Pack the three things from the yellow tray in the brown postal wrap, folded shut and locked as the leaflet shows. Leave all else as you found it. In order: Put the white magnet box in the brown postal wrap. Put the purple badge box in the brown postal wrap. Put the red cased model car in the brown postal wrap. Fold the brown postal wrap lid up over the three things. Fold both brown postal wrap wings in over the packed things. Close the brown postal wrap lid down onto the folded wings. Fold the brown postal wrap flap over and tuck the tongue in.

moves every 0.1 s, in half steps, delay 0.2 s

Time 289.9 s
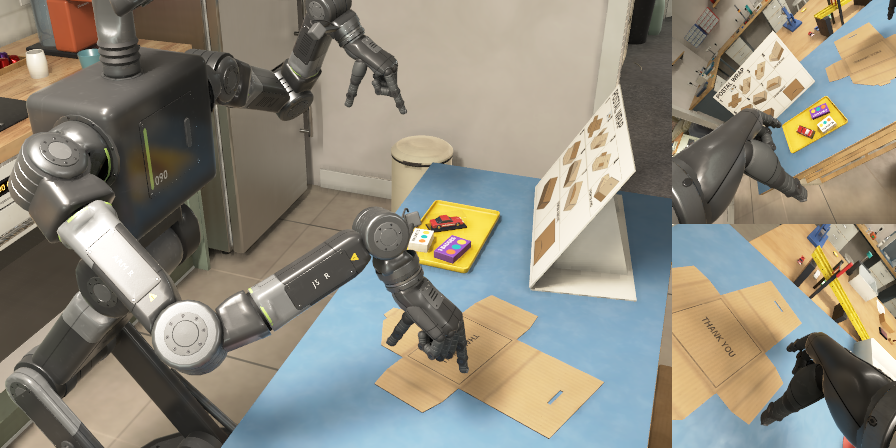C530 R529699491485599506590516460072t515488623i515606624m506544575r490540566l479539559e445671468 L516651631500600500408500540072t515512623i515394624m506456575r490460566l479461560e466663682

hold
Le506508492
Le514516482
Le519522477
R498500499 L506506484500502500500
R498502499 L525522452502510501500
R500502498 L542538421503516503500
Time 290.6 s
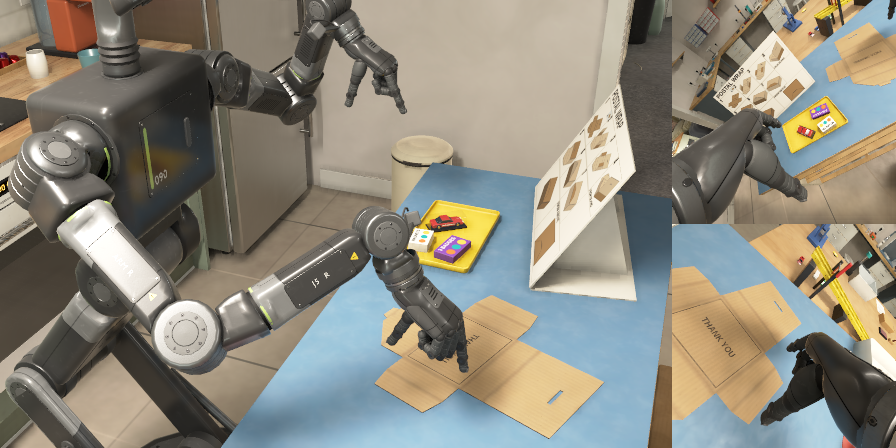C530 R529698491485599506590516460072t515488623i515606624m506544575r490540566l479539559e445671468 L516651631500600500408500539072t515512623i515394624m506456575r490460566l479461560e469665679

R500504498 L550546405503520503500
R500504498 L550548403502520501500
R500504498 L550548405502520501500e549464484
R498504499 L550548405500518502500e560490460
R498504499 L550548405500518502500e565522438
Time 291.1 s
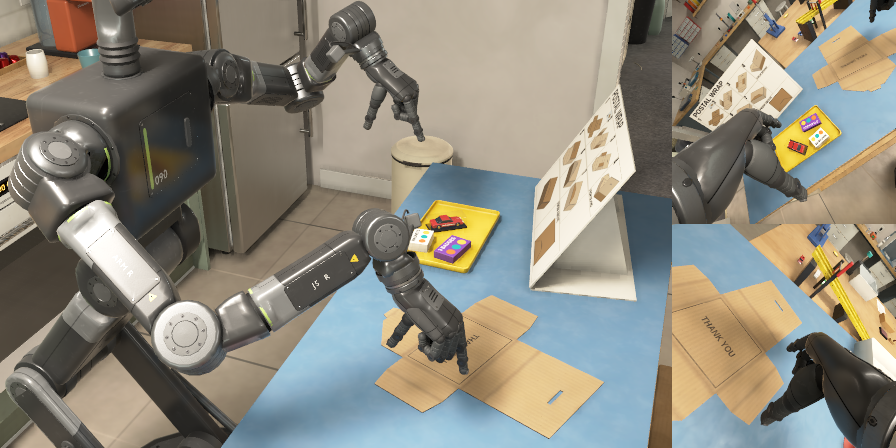C530 R529699491485599506590516460072t515488623i515606624m506544575r490540566l479539559e444671468 L525660614497600503414496551072t515512623i515394624m506456575r490460566l479461560e475657680

R498502499 L552548403500520502500
R500502498 L552548403502520500500
R500502498 L551548401502520500500
R498502499 L548548403502520501500
R496502501 L549548405502520501500
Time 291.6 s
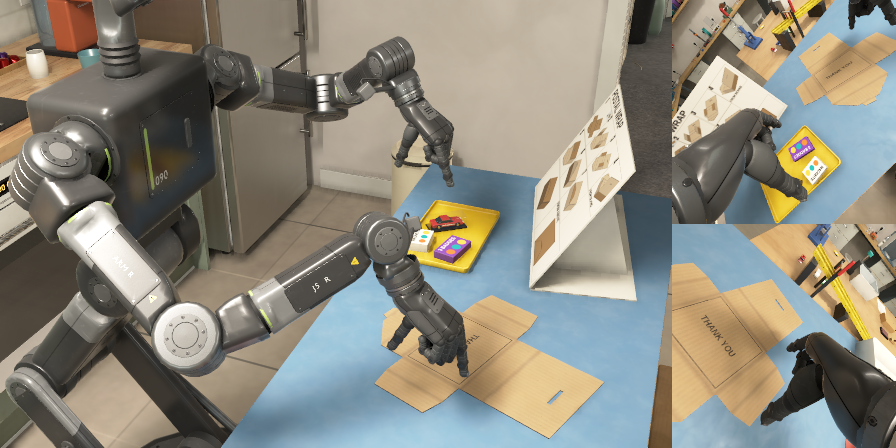C530 R529701491485599506590516460072t515488623i515606624m506544575r490540566l479539559e444672468 L539673592495600506423492564072t515512623i515394624m506456575r490460566l479461560e490661664

R498502500 L549548405502520501500
R498502499 L549548405502520501500
R498502499 L548546403502520501500
R498504499 L549544405502518501500
L549546405502518501500
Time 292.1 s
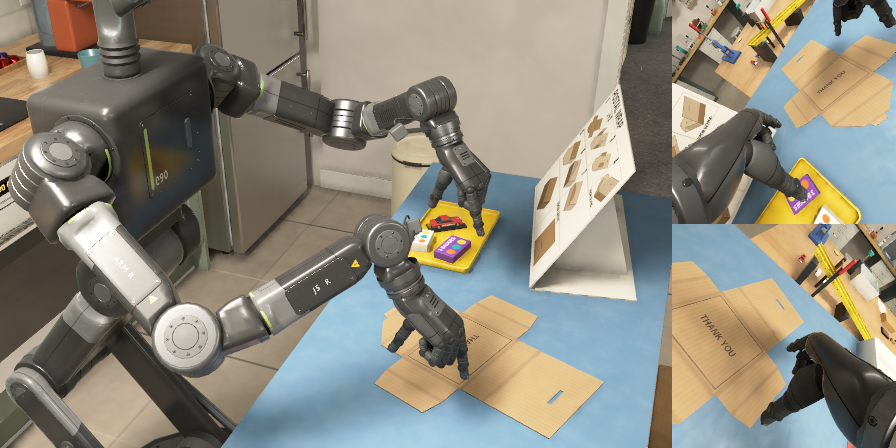C530 R530702491485599506590516460072t515488623i515606624m506544575r490540566l479539559e444672469 L550684572494599509434489574072t515512623i515394624m506456575r490460566l479461560e501667642

R498504500 L550546405500520500500
R498502500 L550548403500520500500
R498506500 L547548408502518500500
R498510500 L540548420502516501500
R497522503 L528550439502514500500
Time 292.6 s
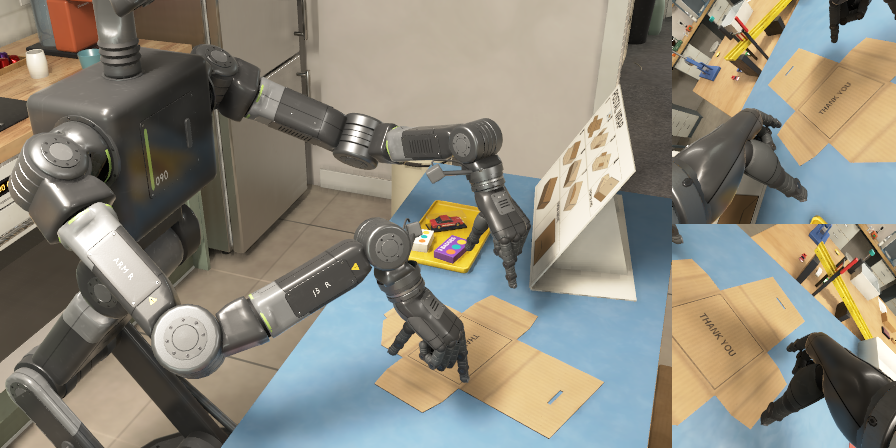C530 R530703491485599506590516460072t515488623i515606624m506544575r490540566l479539559e444673469 L565697547493599513449485585072t515512623i515394624m506456575r490460566l479461560e507666618

R495536505 L511552468
R496542507 L496548491
R498534509 L488536503
R497522513 L486524501
R496510517 L482510502
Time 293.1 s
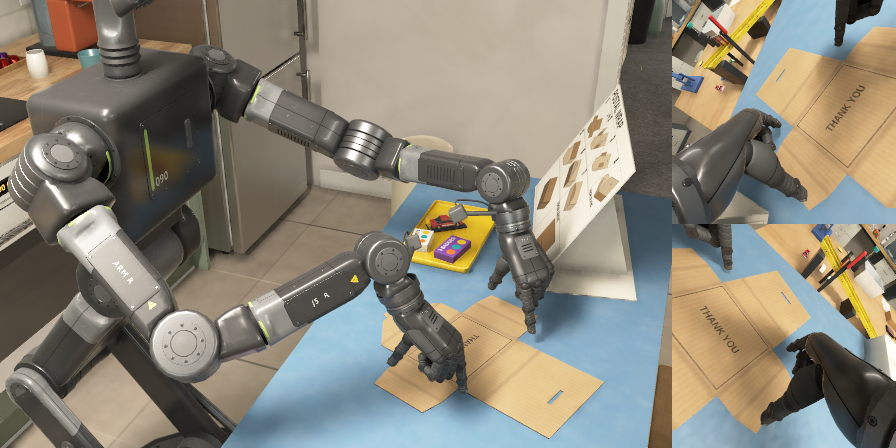C530 R529710491485599506590516460072t515488623i515606624m506544575r490540566l479539559e442676470 L571710535493599515457483589072t515512623i515394624m506456575r490460566l479461560e507663601

R494502516 L478502501498498500500
R486498512500498500500 L470498505500496500500
R481498507500494500500 L467498508500494500500
R476498504500492500500 L464498511500492500500
R475498500500492500500 L463498509500492502500
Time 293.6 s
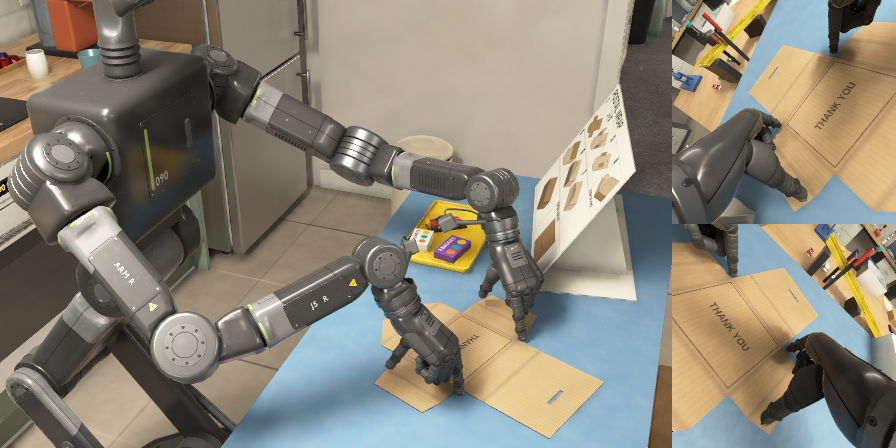C530 R528713495485599506591516461072t515488623i515606624m506544575r490540566l479539559e441678471 L566713535493599515456484588072t515512623i515394624m506456575r490460566l479461560e505667605

R475498500500492500500 L465498509500492502500
R477498500500492500500 L465500509500492500500
R477498500500490500500 L463500509500492500500
R475498500500490500500 L464498511500492500500
R475498500500492500500 L463498509500492502500
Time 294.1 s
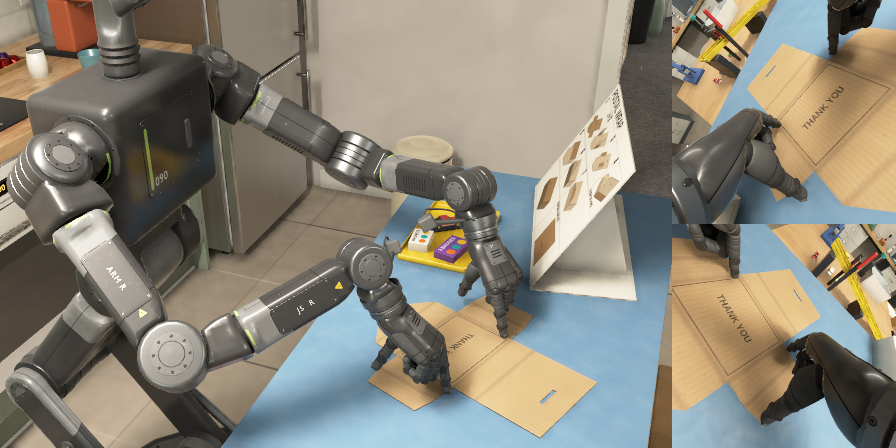C530 R523713495485599505593516467072t515488623i515606624m506544575r490540566l479539559e437679468 L558713537492599514450484585072t515512623i515394624m506456575r490460566l479461560e503673612

R477498500502492500500 L466498511500492500500
R477498500502492500500 L463500509500492500500
R477498498500492500500 L463498509500492500500i500501501
R477498500500492500500 L463498509500492502500
R477498500500492500500 L463498509500492502500
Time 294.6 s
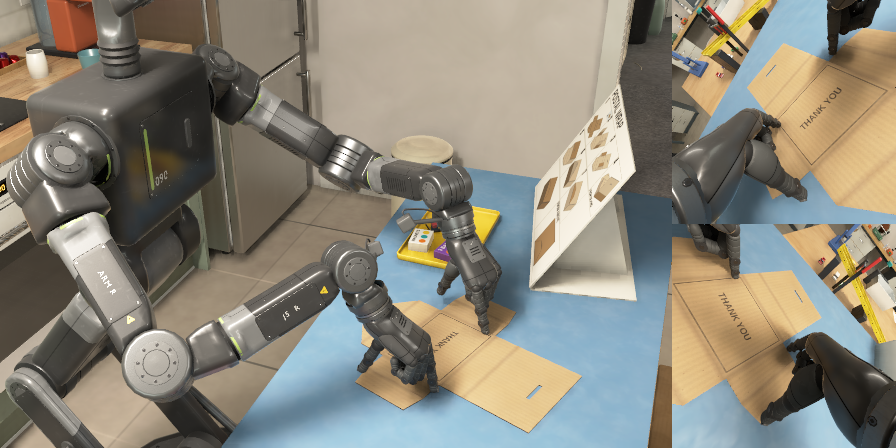C530 R518713495485599504595515474072t515488623i515606624m506544575r490540566l479539559e432680465 L549713539492599513444485581072t515512623i515394623m506456575r490460566l479461560e500678618

R476498502500492500500 L463498509502492501500
R476498502500492500500 L465498509502492500500
R477498500500492500500 L464498511500492500500e492506518
R478498501500492500500 L464498511500492500500
R478498501500492500500 L463500509500492502500
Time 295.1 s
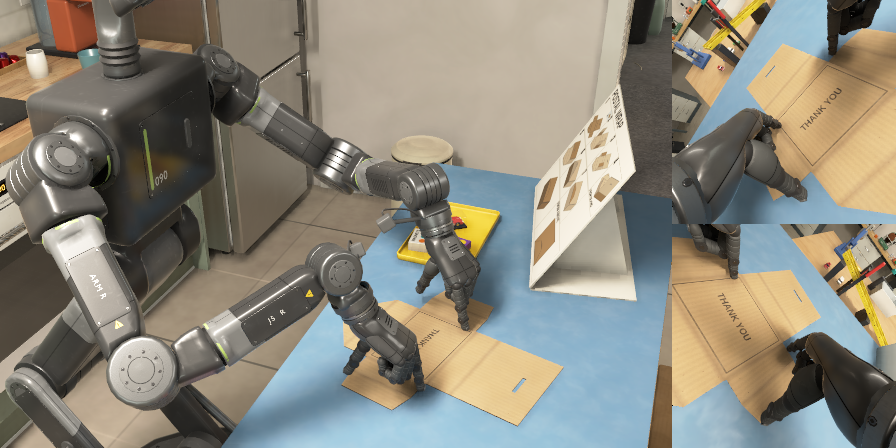C530 R512713495485599503597515481072t515488623i515606624m506544575r490540566l479539559e428681462 L541713541491599513438484577071t515512623i515396624m506456575r490460566l479461560e497681622

R476498502500490502500 L463500509500492502500i501498499
R478498501500492502500 L465498509500492500500
R478498501500492500500 L465498509500492500500
R478498501500492500500 L463500507500492500500i500496499
R480496501500492500500e486492485 L465498507500492502500
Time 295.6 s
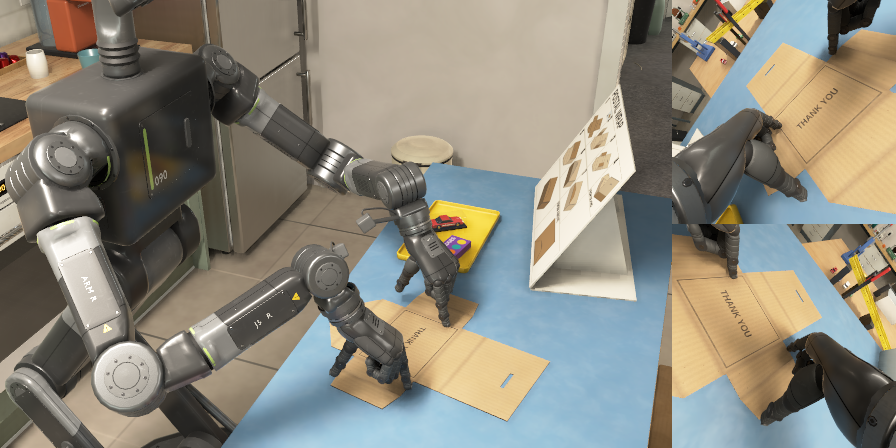C530 R507713495485599502598516488072t515488623i515606624m506544575r490540566l479539559e424681460 L532713544490599512433484572071t515512623i516397625m506456575r490460566l479461560e494683626

R482490500500492500500 L469490508502494500500i500495498
R487478497500494500500 L479478507502494500500i500497499
R495462495 L493462504i500499499
R502456493 L504454501i500499500
R503468497 L504468501
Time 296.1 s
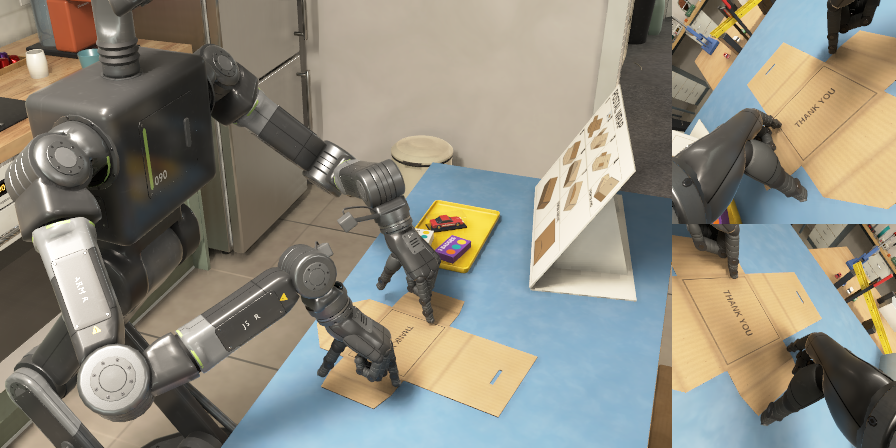C530 R503712494485599501599515494072t515488623i515606624m506544575r490540566l479539559e420680456 L525711545489599512428484568072t515512623i516395624m506456575r490460566l479461560e491685628

hold
Li500501500
hold
hold
hold
hold
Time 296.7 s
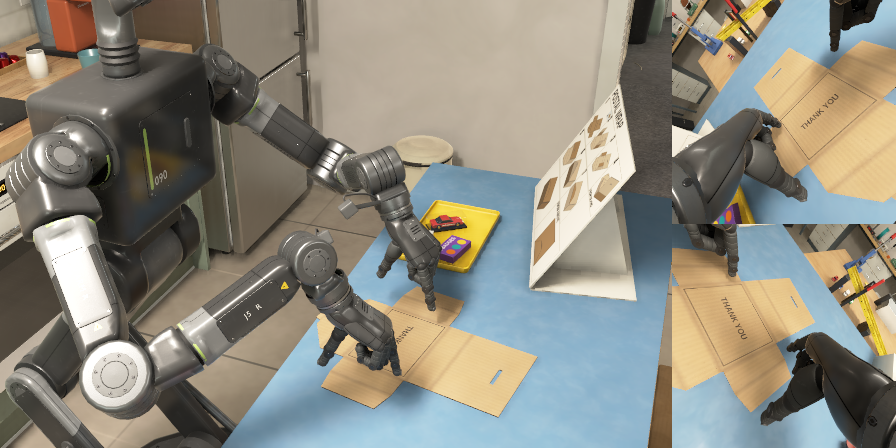C530 R503706494484599501599516494072t515488623i515606624m506544575r490540566l479539559e422678455 L525706546489599512428484568072t515512623i516395623m506456575r490460566l479461560e493683627

R499498502 L498496500
hold
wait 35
R502502500500506500500 L517502502500506500500
R506508499500512500500 L536506503500512500500
R508512498500516500500 L549510504500516500500
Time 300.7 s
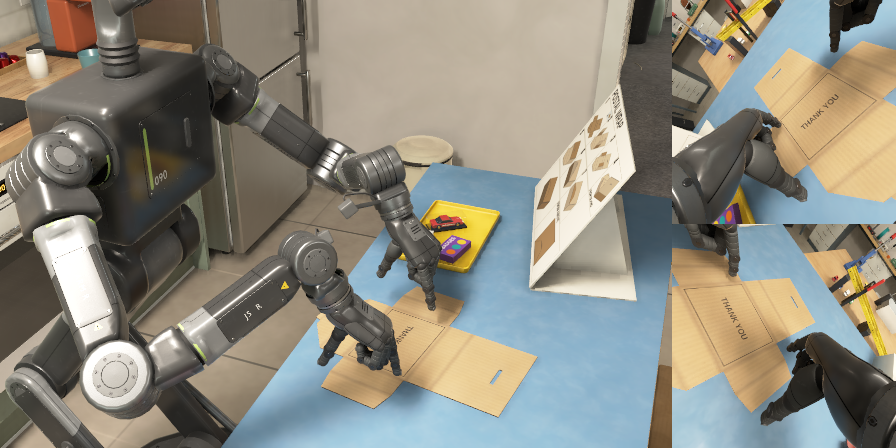C530 R503706494484599501599516494072t515488623i515606624m506544575r490540566l479539559e422678456 L526706545489599512428484568072t515512623i516394623m506456575r490460566l479461560e494683627

R508510500500516500500 L549510504498516500500
R508510500500516500500 L549510504498516500500
R506510499500514500500 L544510503500514500500
R502514500 L528512503500510498500
R498516500500504498500 L509516502
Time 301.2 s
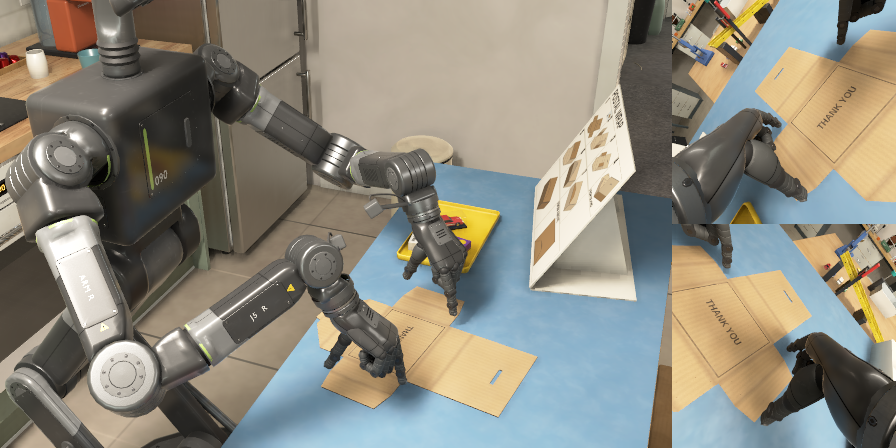C530 R506709493484599503597516481072t515488623i515606624m506544575r490540566l479539559e424679458 L537708546490599513438484577072t515512623i516394623m506456575r490460566l479461560e496680627

R495518503 L497518503
R495516503 L495518503500500500500
R496510501 L497512503
hold
hold
